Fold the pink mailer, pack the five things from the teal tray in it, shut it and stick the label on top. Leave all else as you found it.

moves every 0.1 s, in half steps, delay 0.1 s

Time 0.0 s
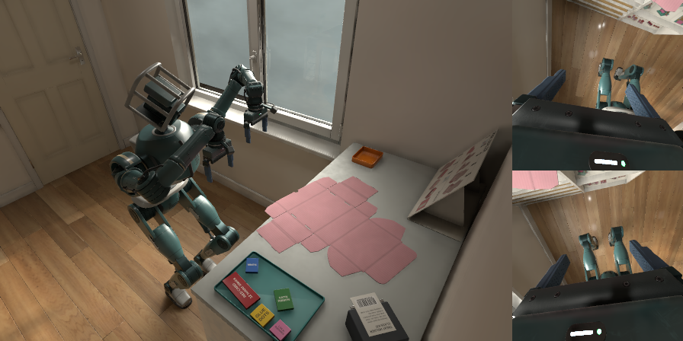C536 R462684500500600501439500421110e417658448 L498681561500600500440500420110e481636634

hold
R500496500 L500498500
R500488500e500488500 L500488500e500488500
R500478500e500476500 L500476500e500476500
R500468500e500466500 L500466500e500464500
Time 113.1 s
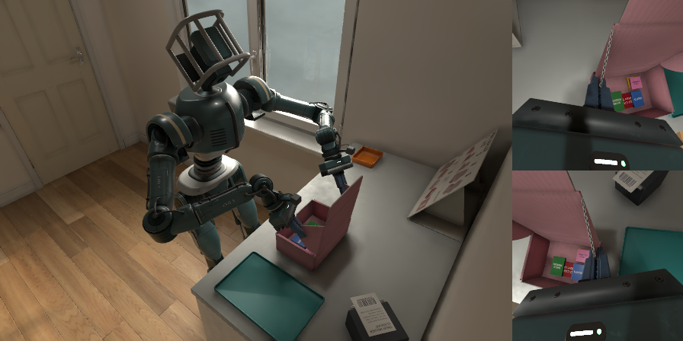C536 R535690423558578477460503409002e434661410 L576691471531577445414498449002e570662574

R514500520492552499500e579506525 L479504484500450497500
R508502522488544492500 L478508490496458493500
R498508523483530483500 L476514500487470485500
R487516522477514473500 L475520511479484478500
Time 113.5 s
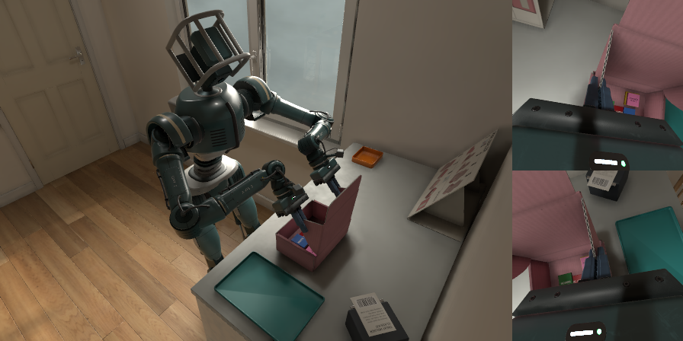C536 R537690427545576453427500431002e450663415 L572691468554575461440501420002e568666558

R481520521473504468500 L474524519475496474500e489530528
R478520521473498468500 L476526521475502471500e491526536
R480522517471494469500 L480530520477506470500
R480522514473490471500 L483530520478508471500
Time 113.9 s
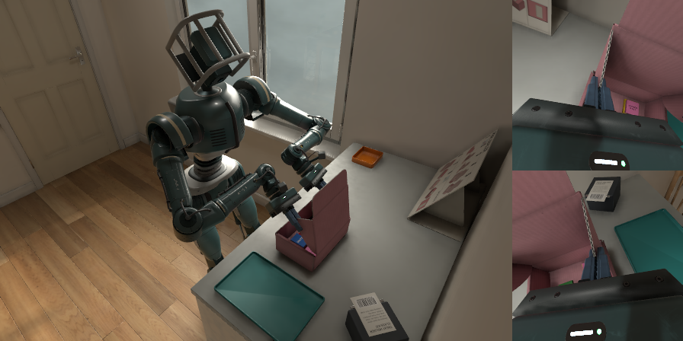C536 R534695432555556437424503436002e447670417 L567695471569554452445497416002e566672562

R483522511474490472500 L486532517481510472500
R483524511471490472500e475522505 L487532516480510470500
R488522510475492474500 L490532513482506473500
R491518508479494478500 L494528508486504478500
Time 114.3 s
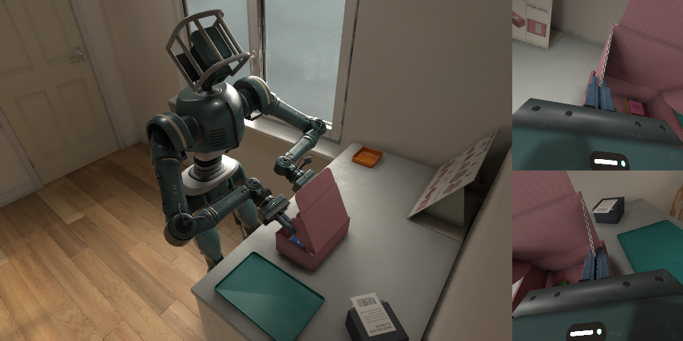C536 R529700434567530432428503430002e441676418 L564700474575528441439496421002e563678570

R497510505487496485500 L497520505493504485500
Le500498500
hold
hold
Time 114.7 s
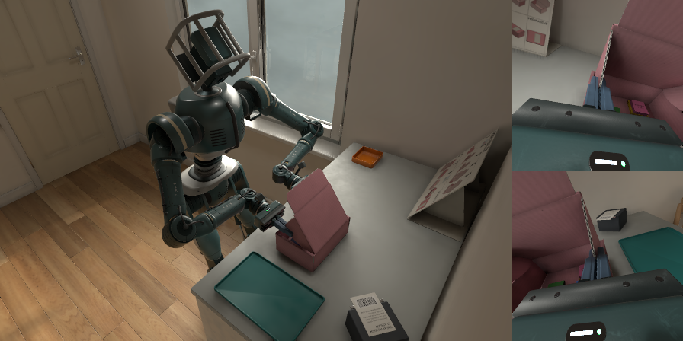C536 R528703435571516431430502429002e439679420 L563703476576514437437496423002e561681572

R503498500500498497524
hold
hold
hold
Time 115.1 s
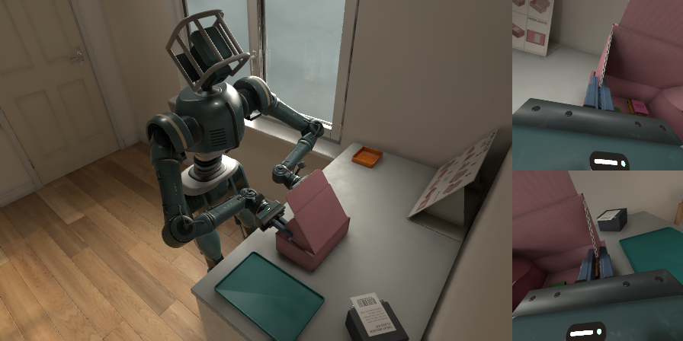C536 R528703435571516431430503428014e439679420 L563703476576515437437497423002e561681572

hold
hold
R497498503
R477494522
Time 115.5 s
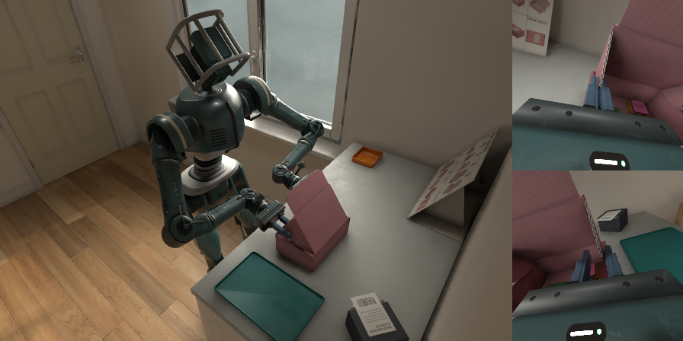C536 R528703435571516432431503428026e439678420 L562703476576515437437497423002e561681572

R453488540500498503500e487506500
R444472521500482516500e453466469
R450454490500462531500e413412438
R465440472500452540500e394376435
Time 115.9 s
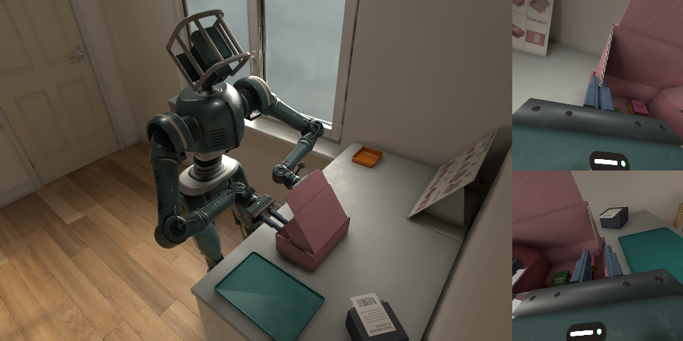C536 R519699440576522439437498422026e434677418 L563703476576515437437497423002e561681572

R482432473499450543540e399366452
R495432478500452540540e415376475
R497436481500456537540e427392489
R500440482500460534533e442410497
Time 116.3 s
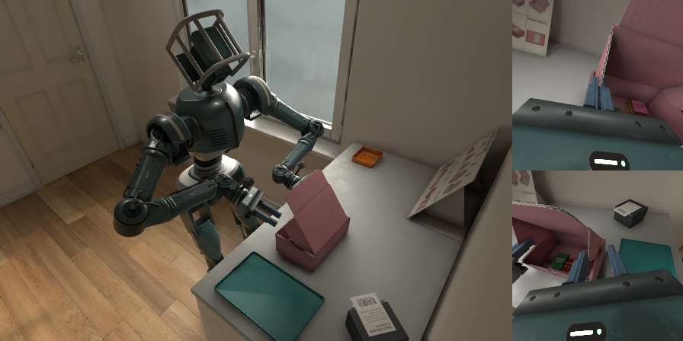C536 R515685435583545467471485406041e414651407 L562703476576515437437497423002e561681572

R500444482500464531500e461424504 Le500500500
R500448484502466530500
R509450489502464533500
R529454497502460533500
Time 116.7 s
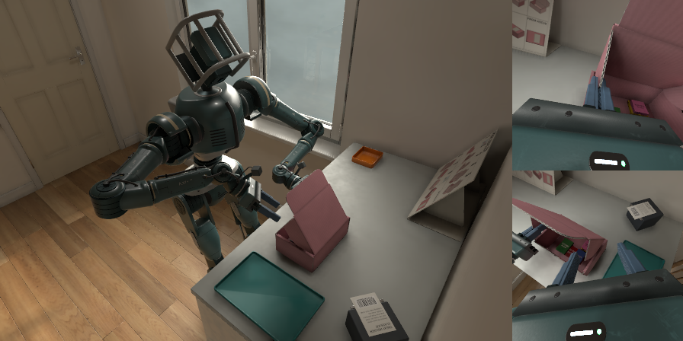C536 R515672431577563489500482402070e405634408 L562703476576515437437497423002e561681572

R545456504501458536500e574464492
R560466515501454538500e607472493
R569478525502450543500
R573482530501450541500
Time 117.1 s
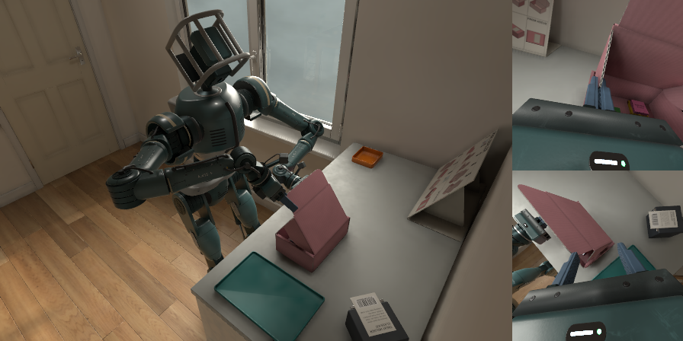C536 R528663434554583514540490409070e426623407 L562703476576515437437497423002e561681572

R574488537501448541500
R566504546501450541500
R560520554501454538500
R553532560500472524500
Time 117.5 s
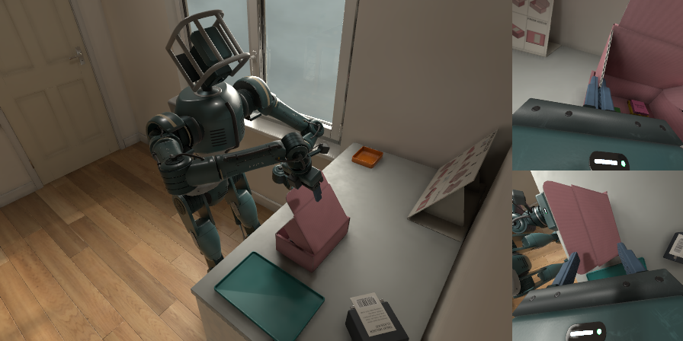C536 R542663443519594529571508430070e459621416 L562703476576515437437497423002e561681572

R543538560498488510500e569508541
R509538550496498498500e516504510
R477536538494500492500e479506484
R467540529495500491500e471508478
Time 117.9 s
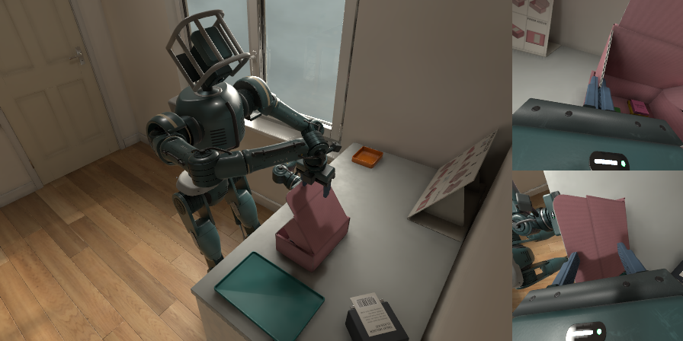C536 R546670454514595528575509434070e467622421 L563703476576514437436497423002e561681572

R470548523495500494500
R479558515495500494500
R488560508494500492500
R502558496492498491500
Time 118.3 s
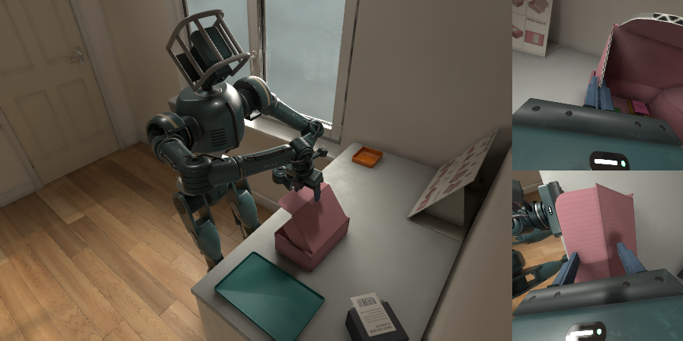C536 R541679458520595524575501434069e462624417 L562703476576513436436497423002e561681572

R512554487489498491496
R520546480487500488500
R523534478487500485500e500502500
R515520484
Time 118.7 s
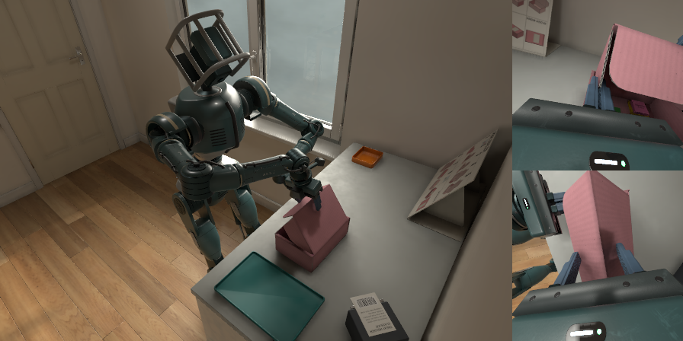C536 R544689456527595517575490434065e461629416 L562703476576514437436497423002e561681572

R505506493497500497504
R495494504503500503500
R489486509506500508500
R486482512508502509500
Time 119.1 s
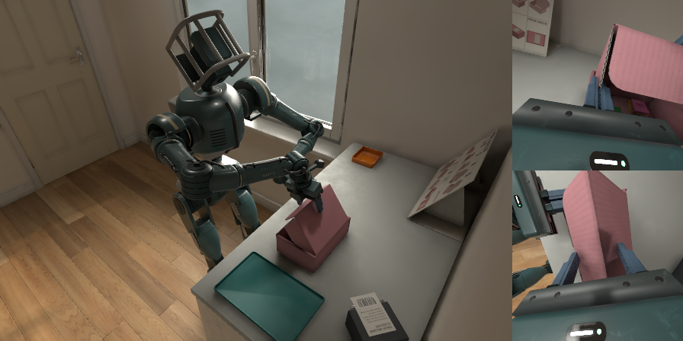C536 R544689455528595517575489435070e461628416 L563703476576515437437498423002e561681572

R486482512508500509500 L500504500500500503518
R491488508505500506500
hold
hold
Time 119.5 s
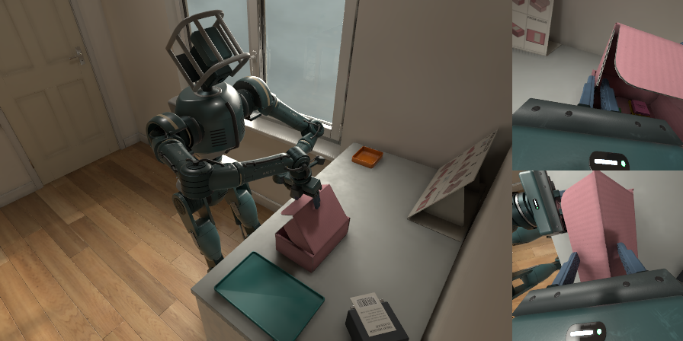C536 R542686457523595521575497434070e461627416 L563704476576515437437497423017e561681572

L494498505
L468496524
L453496543500500503480
L472500547497504515500e501490541
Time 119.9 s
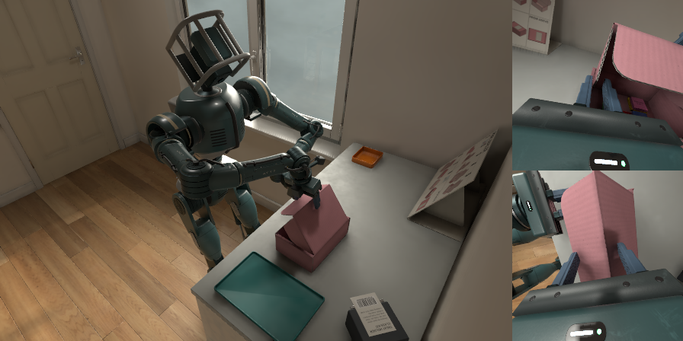C536 R542686457523595521575497434070e461627416 L557703481576516437437496423019e560682574

L505506540495506531500e515466558
L531508524494508536500
L536510506494508536500
L528514484494508539500
